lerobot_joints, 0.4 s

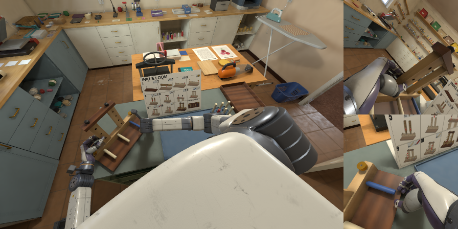R joints 25 28 -59 98 7 -78 140, 513 -110 916, 32 48 -82, 36 -86 -37, 25, tips 15 27 124, 21 67 125, 4 67 125, -13 67 122, -27 70 110. L joints -1 17 -15 83 -50 18 151, 559 115 1000, 40 -91 -9, -92 -40 -1, 16, tips 16 -31 124, 20 -61 126, 5 -62 126, -12 -62 121, -27 -59 108. Torso joints 910. Base. Camera 104 -44 1610, 45 -34 -82, -61 -79 0
{"right_j1.pos": 24.7, "right_j2.pos": 28.1, "right_j3.pos": -59.2, "right_j4.pos": 98.0, "right_j5.pos": 7.4, "right_j6.pos": -78.4, "right_j7.pos": 140.0, "right_grip.pos": 26, "right_thumb_x.pos": 14.5, "right_thumb_y.pos": 26.8, "right_thumb_z.pos": 124.1, "right_index_x.pos": 21.0, "right_index_y.pos": 66.8, "right_index_z.pos": 125.0, "right_middle_x.pos": 3.8, "right_middle_y.pos": 67.0, "right_middle_z.pos": 125.3, "right_ring_x.pos": -12.8, "right_ring_y.pos": 67.3, "right_ring_z.pos": 121.7, "right_little_x.pos": -27.4, "right_little_y.pos": 69.6, "right_little_z.pos": 109.5, "left_j1.pos": -0.9, "left_j2.pos": 16.5, "left_j3.pos": -15.3, "left_j4.pos": 83.4, "left_j5.pos": -50.4, "left_j6.pos": 18.2, "left_j7.pos": 150.6, "left_grip.pos": 17, "left_thumb_x.pos": 15.6, "left_thumb_y.pos": -30.5, "left_thumb_z.pos": 124.5, "left_index_x.pos": 20.3, "left_index_y.pos": -61.3, "left_index_z.pos": 125.7, "left_middle_x.pos": 5.4, "left_middle_y.pos": -62.1, "left_middle_z.pos": 125.5, "left_ring_x.pos": -11.6, "left_ring_y.pos": -62.0, "left_ring_z.pos": 121.1, "left_little_x.pos": -26.8, "left_little_y.pos": -59.0, "left_little_z.pos": 108.4, "t1.pos": 910.4, "forward.pos": 0.0, "left.pos": 0.0, "turn_left.pos": 0.0}

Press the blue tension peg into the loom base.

{"right_j1.pos": 24.2, "right_j2.pos": 27.1, "right_j3.pos": -59.5, "right_j4.pos": 99.2, "right_j5.pos": 6.5, "right_j6.pos": -80.3, "right_j7.pos": 140.5, "right_grip.pos": 26, "right_thumb_x.pos": 14.5, "right_thumb_y.pos": 26.7, "right_thumb_z.pos": 124.1, "right_index_x.pos": 21.6, "right_index_y.pos": 67.2, "right_index_z.pos": 125.1, "right_middle_x.pos": 3.8, "right_middle_y.pos": 67.0, "right_middle_z.pos": 125.2, "right_ring_x.pos": -12.8, "right_ring_y.pos": 67.6, "right_ring_z.pos": 121.7, "right_little_x.pos": -27.3, "right_little_y.pos": 69.8, "right_little_z.pos": 109.6, "left_j1.pos": -0.9, "left_j2.pos": 15.4, "left_j3.pos": -14.5, "left_j4.pos": 81.8, "left_j5.pos": -50.1, "left_j6.pos": 19.3, "left_j7.pos": 149.7, "left_grip.pos": 1, "left_thumb_x.pos": 12.5, "left_thumb_y.pos": -59.5, "left_thumb_z.pos": 113.1, "left_index_x.pos": 19.8, "left_index_y.pos": -40.6, "left_index_z.pos": 117.2, "left_middle_x.pos": 5.4, "left_middle_y.pos": -56.1, "left_middle_z.pos": 123.4, "left_ring_x.pos": -11.0, "left_ring_y.pos": -57.1, "left_ring_z.pos": 119.1, "left_little_x.pos": -27.1, "left_little_y.pos": -59.0, "left_little_z.pos": 108.4, "t1.pos": 909.9, "forward.pos": 0.0, "left.pos": 0.1, "turn_left.pos": 0.0}
